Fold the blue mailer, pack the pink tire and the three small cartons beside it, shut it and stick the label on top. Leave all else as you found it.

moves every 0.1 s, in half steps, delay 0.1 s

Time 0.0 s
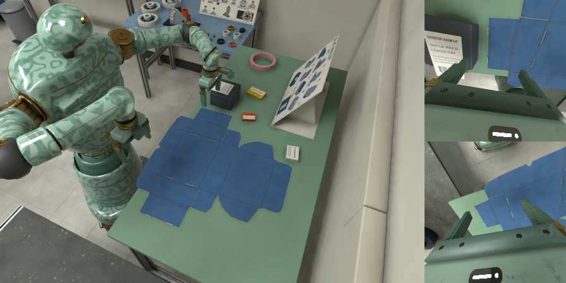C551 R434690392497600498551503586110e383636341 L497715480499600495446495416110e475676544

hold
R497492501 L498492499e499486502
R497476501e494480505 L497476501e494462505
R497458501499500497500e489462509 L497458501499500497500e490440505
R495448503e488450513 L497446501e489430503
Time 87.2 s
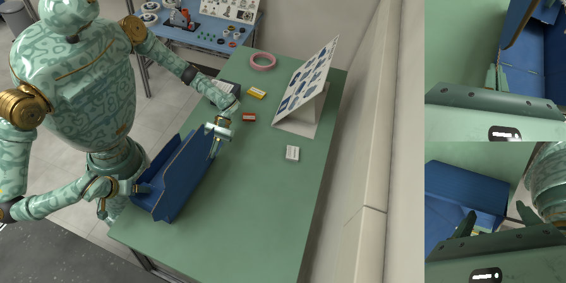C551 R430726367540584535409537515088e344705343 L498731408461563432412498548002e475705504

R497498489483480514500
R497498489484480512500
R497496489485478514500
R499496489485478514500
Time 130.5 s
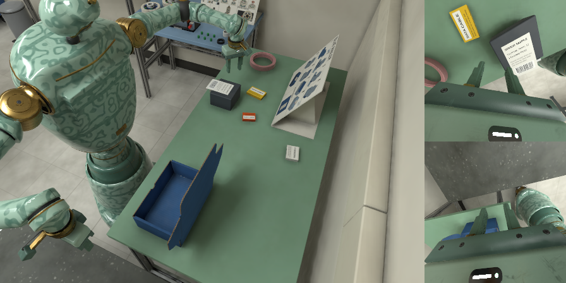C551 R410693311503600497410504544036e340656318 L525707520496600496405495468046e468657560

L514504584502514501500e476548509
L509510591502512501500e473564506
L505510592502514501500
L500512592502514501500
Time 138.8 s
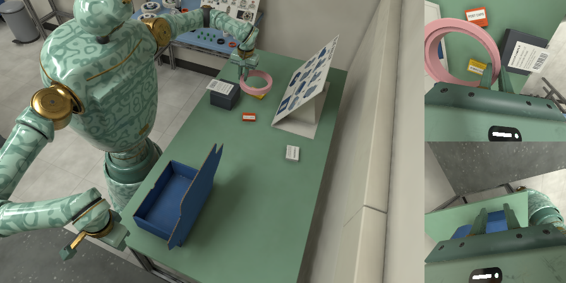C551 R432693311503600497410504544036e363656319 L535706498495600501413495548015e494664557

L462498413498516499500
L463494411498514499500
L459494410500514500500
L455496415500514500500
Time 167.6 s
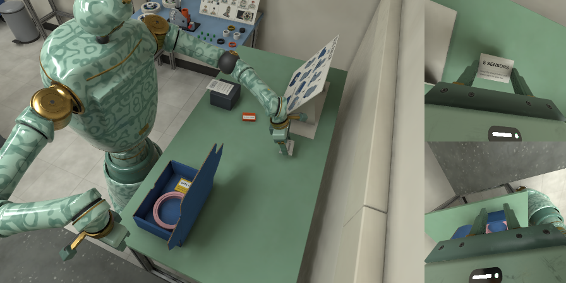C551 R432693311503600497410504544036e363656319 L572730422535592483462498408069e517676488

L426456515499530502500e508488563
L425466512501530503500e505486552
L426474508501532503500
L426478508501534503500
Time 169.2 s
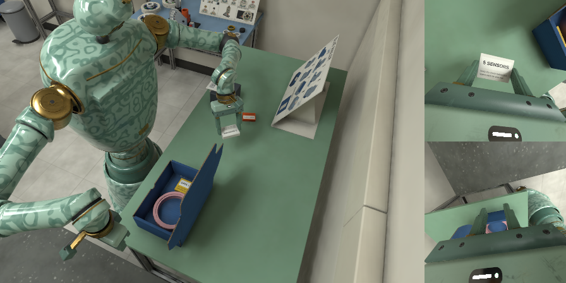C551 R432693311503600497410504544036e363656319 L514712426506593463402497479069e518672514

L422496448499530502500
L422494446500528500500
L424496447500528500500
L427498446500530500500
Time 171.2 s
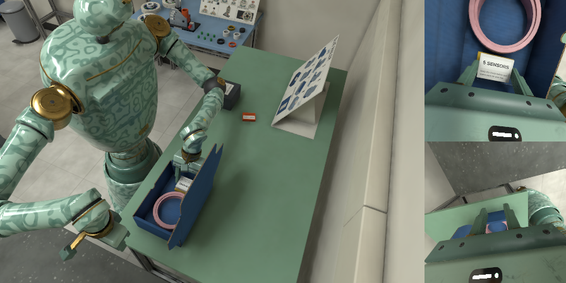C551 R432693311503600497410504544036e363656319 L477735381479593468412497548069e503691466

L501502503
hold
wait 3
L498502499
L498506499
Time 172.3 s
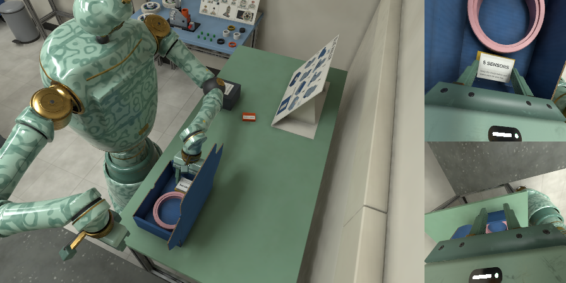C551 R432693311503600497410504544036e363656319 L477737381480592468412497548069e502692466

hold
hold
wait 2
L500500500500500500515
hold
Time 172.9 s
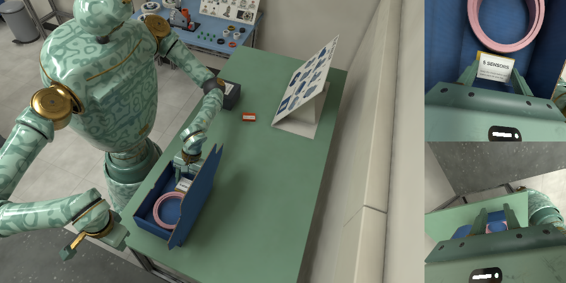C551 R432693311503600497410504544036e363656319 L477737381479593468412497548069e502692466

hold
hold
L497496501
L498488499
L500474500
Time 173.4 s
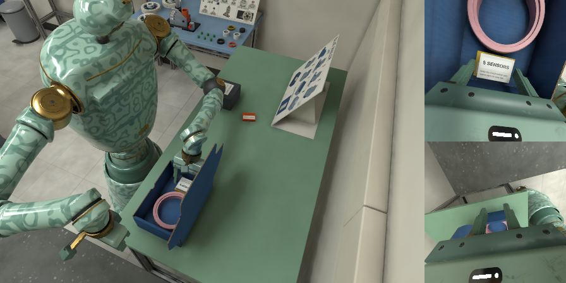C551 R432693311503600497410504544036e363656319 L477737381479593468412497548084e502692466

L501452504503500499500
L501434509505500497500
L502422515508500496500
L509424526510498495500
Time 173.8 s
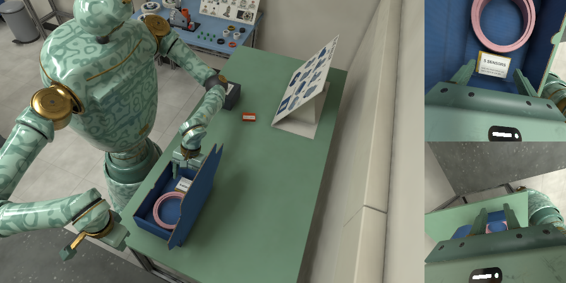C551 R432693311503600497410504544036e363656319 L477728381480593469412497548084e505686465

L519440548512496495500
L527460567514494496500
L535476582516490495500
L538484585516490495500
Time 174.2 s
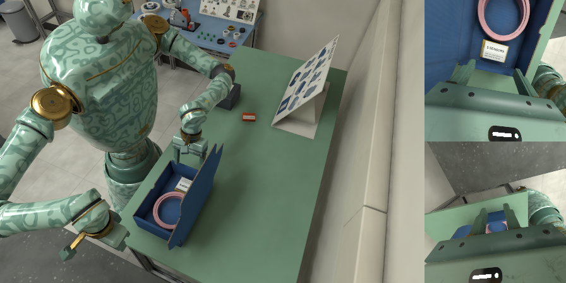C551 R432693311503600497410504544036e363656319 L480715391485596476411497545084e512675467

L545494583514490496500e528480563
L553500579509490497500
L560502575509492499500
L563500572507492498500
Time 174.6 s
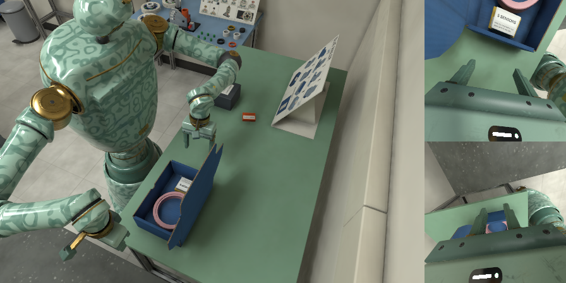C551 R432693311503600497410504544036e363656319 L489713408489598483407496538084e518670481

L561500574507492498500
L558502575507492498500
L560502577507492498500e501496578
L560504577506492500500
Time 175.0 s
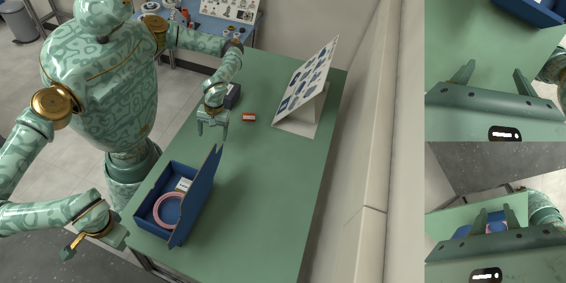C551 R432693311503600497410504544036e363656319 L502713423491599487405496532084e521667497

L560504575506492500500
L561506574507492498500
L560504571507492498500
L558506570507492498500
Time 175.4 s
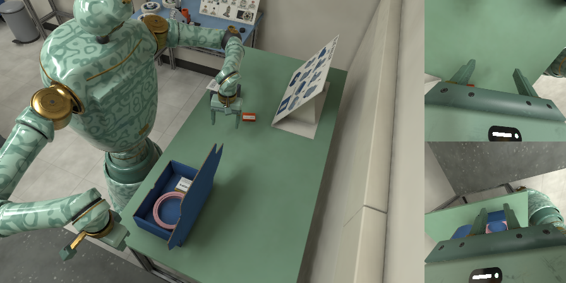C551 R432693311503600497410504544036e363656319 L515714439493599491404495527084e520666513

L557512572507492498500
L560522571505490497500
L558528568504490499500
L559532567504490499500
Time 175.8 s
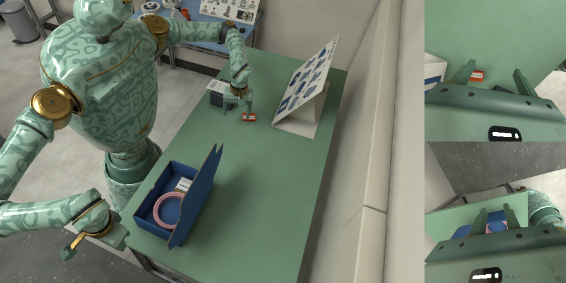C551 R432693311503600497410504544036e363656319 L527716454494600494402495520084e516665526

L557530566505492497500
L552532562505492497500
L541540550504494499500
L528550538502496501500
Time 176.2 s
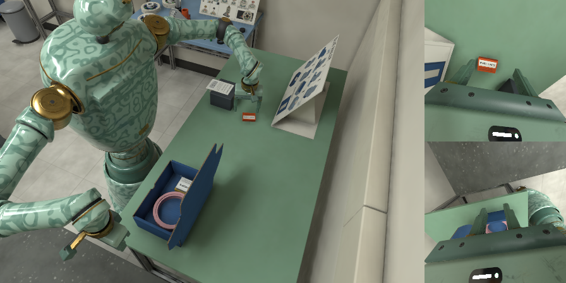C551 R432693311503600497410504544036e363656319 L539723468495600497401495514084e512666534

L517554526
L509552518
L501544509
L499534504
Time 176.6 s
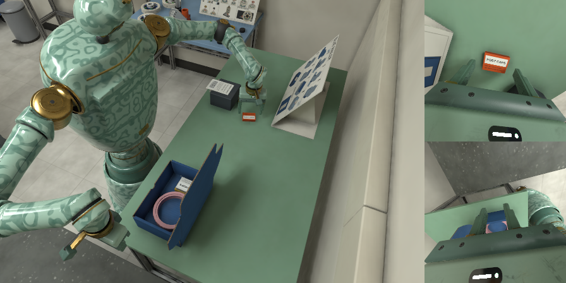C551 R432693311503600497410504544036e363656319 L543734474494600498401494512084e510669536

L497524501
L497516501
L499508502
hold
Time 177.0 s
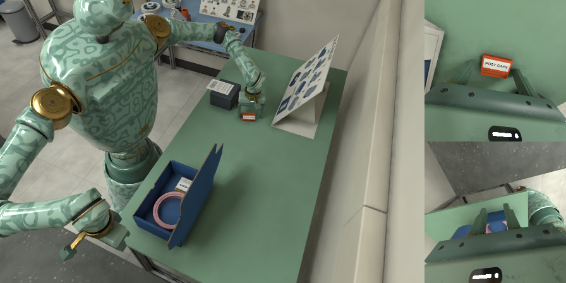C551 R432693311503600497410504544036e363656319 L543740475494600498401495512084e510671535

hold
L500498500500500500496
hold
L500498500500500500496
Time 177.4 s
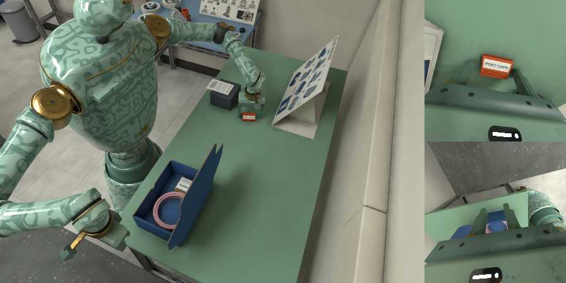C551 R432693311503600497410504544036e363656319 L543741475495600498401495512080e509672535

hold
L498500499501500498496
hold
L498500499500500500496
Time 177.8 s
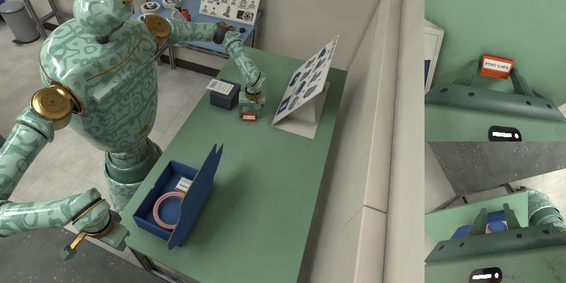C551 R432693311503600497410504544036e363656319 L543740475495600498401495512072e510672535

L500498500
L500498500500500500496
hold
L499500502500500500496
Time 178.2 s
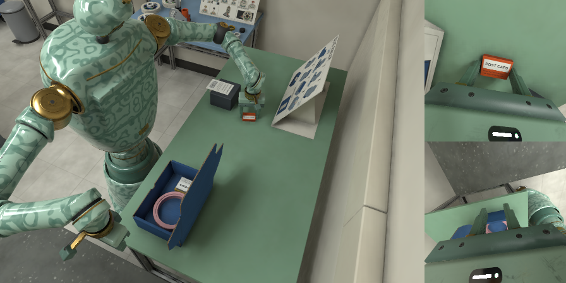C551 R432693311503600497410504544036e363656319 L543740475495600498401495512064e510672535

hold
L499500502500500500496
hold
L500498500500500500496
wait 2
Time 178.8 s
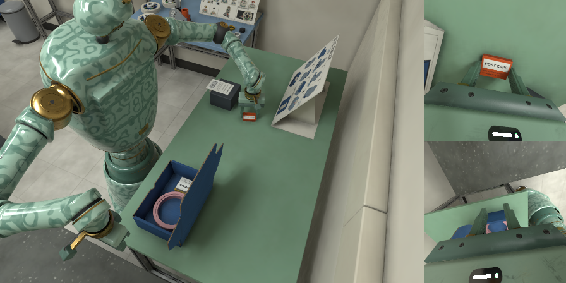C551 R432693311503600497410504544036e363656319 L543740475495600498401495512059e510672535

L500490500
L498476499
L494460494
L486450485500502500500
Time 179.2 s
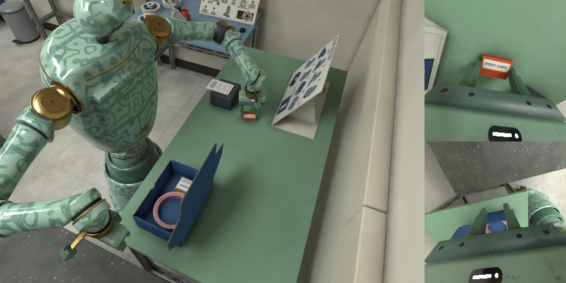C551 R432693311503600497410504544036e363656319 L543737475495600498401495512059e510671536

L472446468500506500500
L460446454499508502500
L452448445499508502500
L449452442500508500500
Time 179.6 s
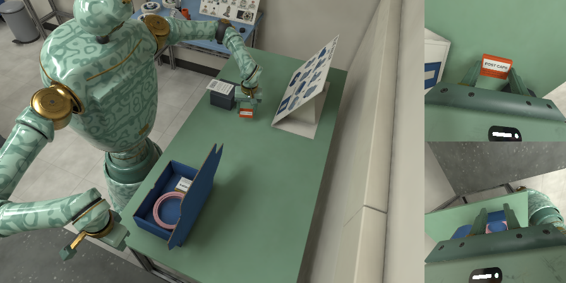C551 R432693311503600497410504544036e363656319 L537726467495600498401495516059e512667534

L445466441500508500500
L444478438500508500500
L444484437499508502500
L443486434499508502500
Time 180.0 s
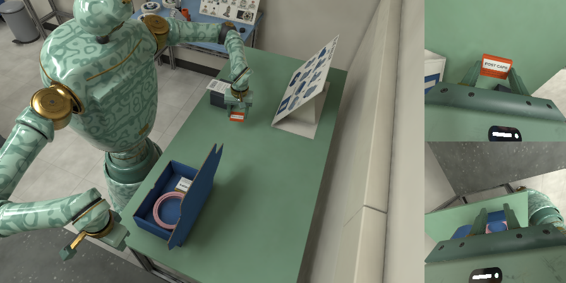C551 R432693311503600497410504544036e363656319 L526719454495600499403496522059e516666525

L441486435500508500500
L439484435500510500500
L439486435500510500500
L439488435500508500500e509502423
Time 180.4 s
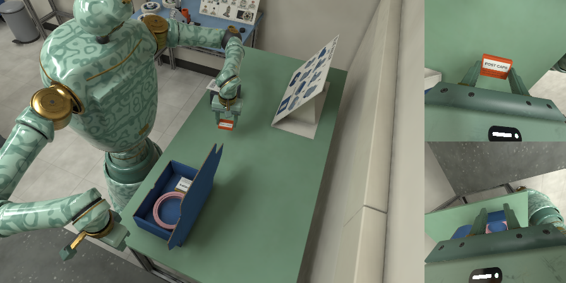C551 R432693311503600497410504544036e363656319 L513716440495600499404495528059e520666512

L441486435499508502500e505502424
L440484437499508502500
L441482435500508500500
L441484435498510499500
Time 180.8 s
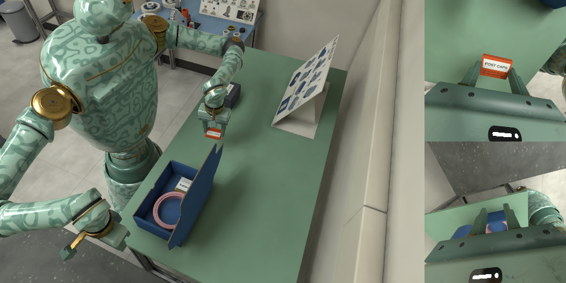C551 R432693311503600497410504544036e363656319 L501714426495600500406495534059e521665495

L444488430498510499500
L447494429499508502500e480502416
L450496424499506502500
L454498421498506499500
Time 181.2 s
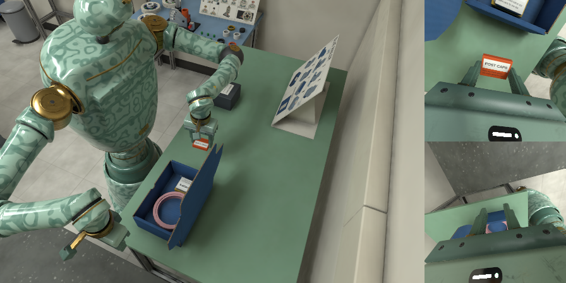C551 R432693311503600497410504544036e363656319 L490712411494600501408495540059e519663477

L458502420498508499500
L462506419498508499500
L464506422498506499500e455514429
L466508427498506499500
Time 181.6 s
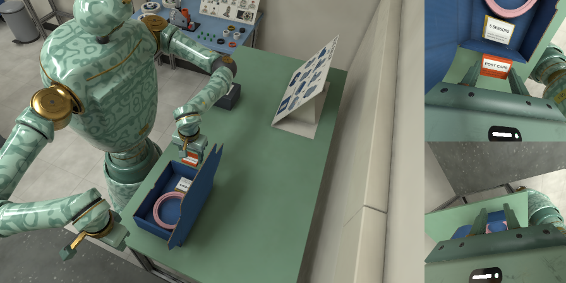C551 R432693311503600497410504544036e363656319 L481712394495600501411495544059e511663459

L474524437
L482542450
L491558470
L498564487
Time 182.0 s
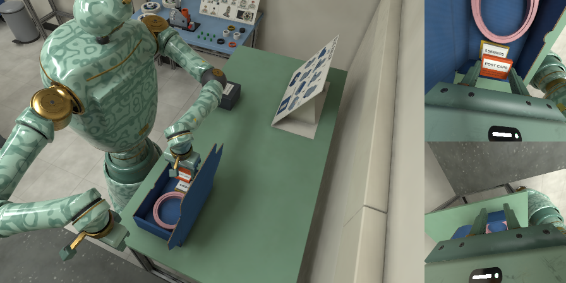C551 R432693311503600497410504544036e363656319 L476719382495600501412495546059e502667447

L505558497
L508548502
L506534502
L503520503
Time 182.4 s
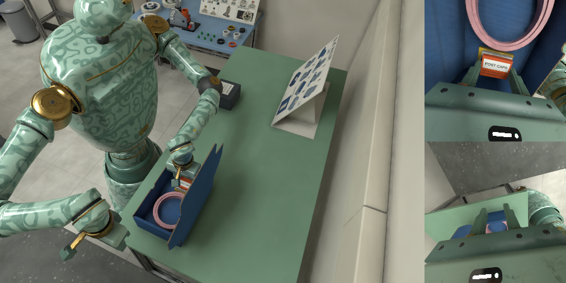C551 R432693311503600497410504544036e363656319 L477730381495600501412495546059e498675447

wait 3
L500500500
hold
L499504502
L499508502
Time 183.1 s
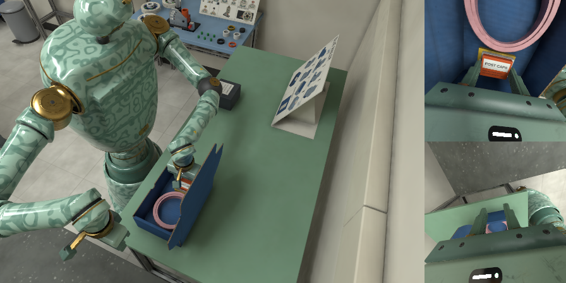C551 R432693311503600497410504544036e363656319 L477732381495600500411495546059e498677448

L497512501
L500498500
hold
hold
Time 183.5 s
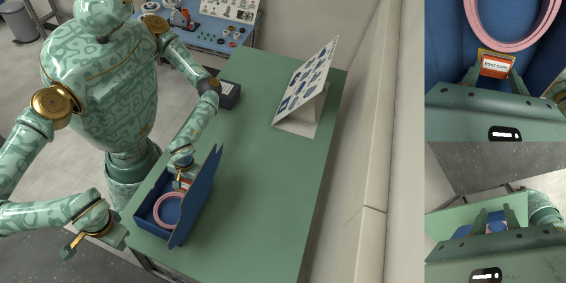C551 R432693311503600497410504544036e363656319 L477733381495600500411495546059e498677448

hold
hold
hold
L499500502500502500514
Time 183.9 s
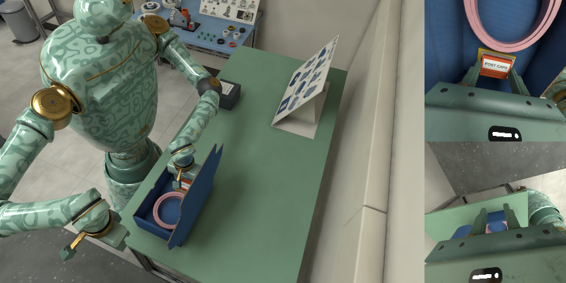C551 R432693311503600497410504544036e363656319 L477733381495600500411495546059e498677448

L497500501500502500511
hold
L500498500
hold
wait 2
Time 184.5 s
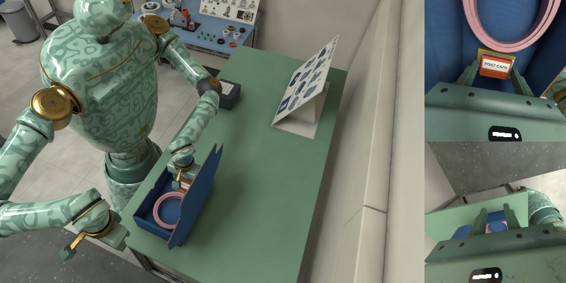C551 R432693311503600497410504544036e363656319 L477733381495600500412495547070e498677448

hold
hold
L499500502
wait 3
R499494502 L502494501
R499484502e499486502 L502484501e501478503
R497470501e497470503 L501470503498500499500e497456503
R497454501e498458506 L499454502e492442504
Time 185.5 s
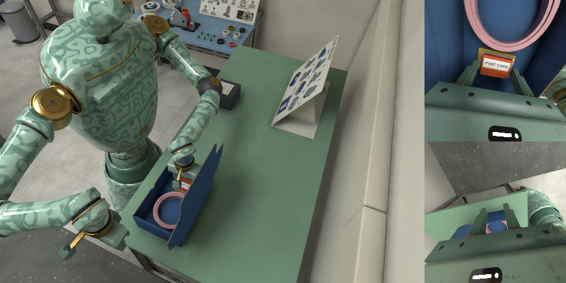C551 R432692311503600497410504544036e363655319 L477732381495600501412495547070e498676448

R497444503e501456504 L497446501e491438503
R499444502e501456504 L498444499e491438501
R500452500498500499500e499456504 L500450500e491446503
R500458500e499458504 L499456502e489452503
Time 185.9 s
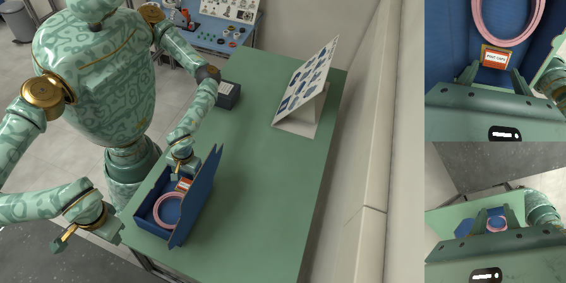C551 R432681311503600497410504544036e363646320 L477721381495600500412496547070e497663449

R500458500e501460504 L499460502e489454503
R500458500e501460504 L500460500e489454503
R500458500e501458504 L500458500e489456503
R500460500e501458504 L499458502e487456502
